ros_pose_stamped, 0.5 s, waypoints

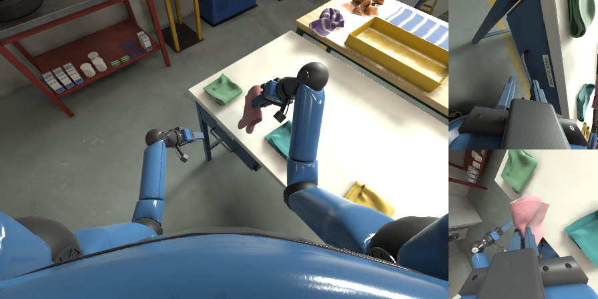R 573 -115 992, 32 49 -81, 8 -87 -49, 10. L 569 118 771, 46 -54 -70, 1 -79 61, 34. Base. Head 0 62. Camera 95 0 1544, 47 0 -88, 0 -100 0
right_pose: {position: {x: 0.5734, y: -0.1154, z: 0.9917}, orientation: {x: -0.951, y: 0.004, z: -0.169, w: 0.258}}
right_gripper: {position: 0.0104}
left_pose: {position: {x: 0.5692, y: 0.1183, z: 0.7713}, orientation: {x: 0.919, y: 0.083, z: 0.224, w: 0.313}}
left_gripper: {position: 0.0339}
base: {forward: 0.0000, left: 0.0000, turn_left: 0.000}
head: {pan: 0.000, tilt: 1.078}

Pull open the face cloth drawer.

right_pose: {position: {x: 0.5735, y: -0.1153, z: 0.9918}, orientation: {x: -0.951, y: 0.003, z: -0.170, w: 0.258}}
right_gripper: {position: 0.0065}
left_pose: {position: {x: 0.5793, y: 0.0450, z: 0.7105}, orientation: {x: 0.836, y: 0.300, z: 0.156, w: 0.432}}
left_gripper: {position: 0.0284}
